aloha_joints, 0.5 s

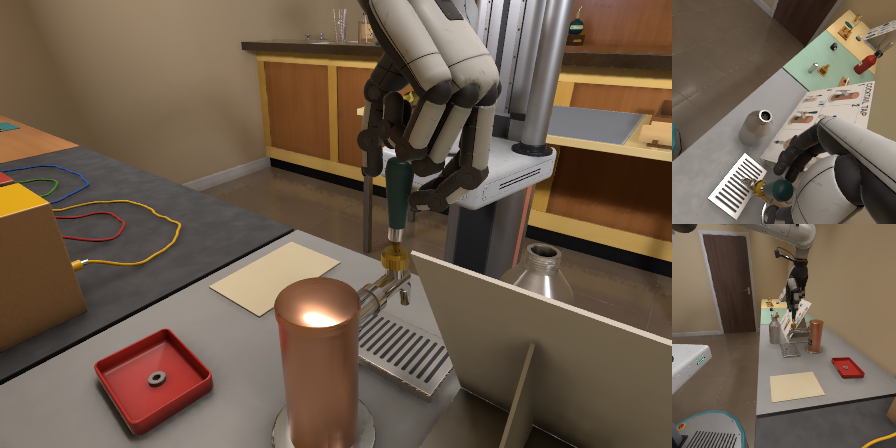R joints -29 32 67 -9 91 -108, 582 351 263, 11 -30 -95, -27 91 -31, 43, tips 21 34 177, 34 98 178, 9 99 178, -14 58 94, -31 56 85. Torso joints 530. Base. Camera 888 642 415, -54 -71 -45, -79 61 -2
[-0.514, 0.555, 1.172, -0.149, 1.593, -1.892, 0.31, 0.021, 0.034, 0.177, 0.034, 0.098, 0.178, 0.009, 0.099, 0.178, -0.014, 0.058, 0.094, -0.031, 0.056, 0.085, 0.530, 0.000, 0.000, 0.000]

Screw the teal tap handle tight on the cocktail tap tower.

[-0.546, 0.692, 0.958, -0.411, 2.056, -2.823, 0.31, 0.021, 0.034, 0.177, 0.034, 0.097, 0.178, 0.009, 0.098, 0.178, -0.014, 0.058, 0.094, -0.030, 0.056, 0.084, 0.530, 0.000, 0.000, 0.000]
